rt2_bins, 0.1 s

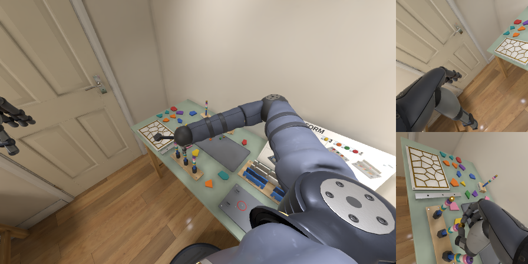R 521 -205 146, 0 2 -100, 86 -51 0, 2, tips 17 34 106, 19 58 108, 6 44 64, -10 42 57, -22 41 53. L 549 216 439, 0 0 -100, -100 0 0, 96, tips 15 12 123, 21 -106 124, 4 -106 125, -13 -107 122, -28 -104 102. Base. Head -31 44. Camera 121 -42 669, 62 -37 -69, -51 -86 0

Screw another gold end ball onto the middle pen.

0 128 128 128 127 128 89 255 128 128 128 128 128 128 128 128 128 128 128 128 128 128 128 128 128 128 128 128 128 0 128 128 128 128 128 128 128 128 128 128 128 128 128 128 128 128 128 128 128 128
